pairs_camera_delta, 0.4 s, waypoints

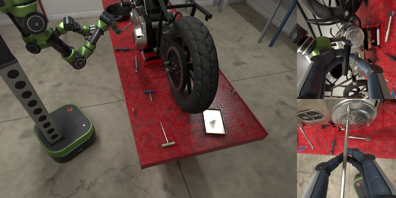R -232 -529 1546, 33 30 90, 34 84 -41, 0, tips 0 -5 145, 12 3 147, -12 3 146. L -356 -512 1495, 96 -7 27, -23 39 89, 11, tips 0 14 144, 12 -14 145, -12 -13 145. Base. Camera 1906, 2 -65 -76

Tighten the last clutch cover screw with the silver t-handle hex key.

R: position x=+0 y=-1 z=-1 thumb thumb_x=+0 thumb_y=+3 thumb_z=-1 index index_x=+0 index_y=-2 index_z=-1 middle middle_x=+0 middle_y=-2 middle_z=-1 | L: position x=+1 y=+0 z=+2 rotation rx=+9.3 ry=-0.7 rz=+2.7 grip=-11 thumb thumb_x=+0 thumb_y=-19 thumb_z=-9 index index_x=+0 index_y=+18 index_z=-9 middle middle_x=+0 middle_y=+20 middle_z=-10 | base forward=+0 left=+0 turn_left=+0.0
